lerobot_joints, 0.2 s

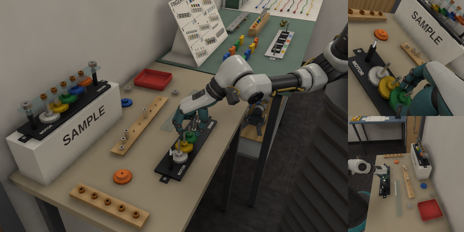R joints -19 23 121 4 -62 34, 366 -332 53, 8 4 -100, 95 -30 6, 28, tips 16 25 125, 24 68 126, 6 68 125, -10 40 66, -21 39 59. Torso joints 407. Base. Camera 605 302 608, -23 -77 -59, -96 28 0
{"j1.pos": -19.0, "j2.pos": 23.2, "j3.pos": 120.6, "j4.pos": 3.7, "j5.pos": -62.2, "j6.pos": 33.7, "grip.pos": 29, "thumb_x.pos": 15.5, "thumb_y.pos": 25.3, "thumb_z.pos": 124.6, "index_x.pos": 23.8, "index_y.pos": 68.0, "index_z.pos": 125.6, "middle_x.pos": 6.4, "middle_y.pos": 68.0, "middle_z.pos": 125.3, "ring_x.pos": -10.0, "ring_y.pos": 40.2, "ring_z.pos": 65.8, "little_x.pos": -21.3, "little_y.pos": 39.4, "little_z.pos": 59.3, "t1.pos": 407.4, "forward.pos": 0.0, "left.pos": 0.0, "turn_left.pos": 0.0}

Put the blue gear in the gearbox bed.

{"j1.pos": -18.8, "j2.pos": 24.5, "j3.pos": 122.5, "j4.pos": 4.5, "j5.pos": -64.2, "j6.pos": 34.6, "grip.pos": 29, "thumb_x.pos": 15.4, "thumb_y.pos": 25.0, "thumb_z.pos": 124.7, "index_x.pos": 23.8, "index_y.pos": 68.4, "index_z.pos": 125.6, "middle_x.pos": 6.4, "middle_y.pos": 67.9, "middle_z.pos": 125.3, "ring_x.pos": -10.2, "ring_y.pos": 40.1, "ring_z.pos": 65.3, "little_x.pos": -21.5, "little_y.pos": 39.4, "little_z.pos": 59.0, "t1.pos": 407.4, "forward.pos": 0.0, "left.pos": -0.1, "turn_left.pos": 0.0}
